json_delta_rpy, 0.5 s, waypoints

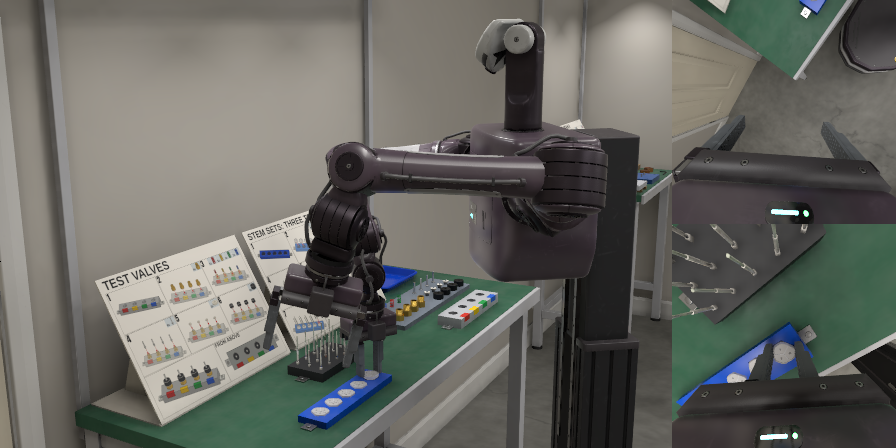R 346 -72 830, 0 0 -100, -93 -37 0, 30. L 500 384 1060, 23 -14 -96, -96 12 -25, 110. Base. Camera 571 1554 1519, -10 -97 -22, -99 10 -2

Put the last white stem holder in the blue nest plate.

{"right": {"position": {"x": 0.3, "y": 0.3, "z": -4.0}, "grip": 0.36}, "left": {"position": {"x": -0.1, "y": -0.1, "z": 0.1}, "rotation": {"roll": 0.1, "pitch": 0.0, "yaw": 0.0}}}
